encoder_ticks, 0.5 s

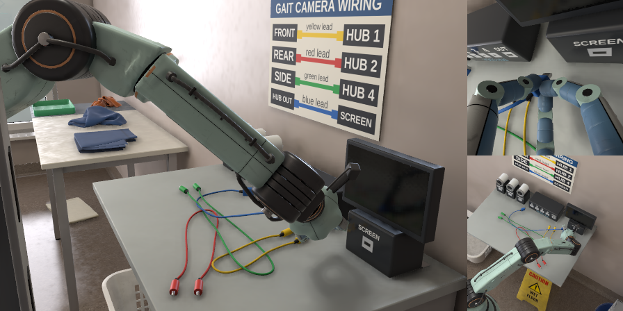R joints 34 48 75 76 56 38, 661 -228 77, 68 46 -56, -19 -63 -75, 3, tips 0 -13 146, 1 1 142, -11 7 146. Torso joints 287. Base. Camera 166 -791 427, 45 84 -29, 88 -47 0
2437,2589,2907,2913,2686,2486,3,0,-13,146,1,1,142,-11,7,146,287,0,0,2048

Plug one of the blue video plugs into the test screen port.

2494,2728,2777,3042,2853,2359,0,0,-5,142,1,1,141,-5,-3,140,287,0,0,2048
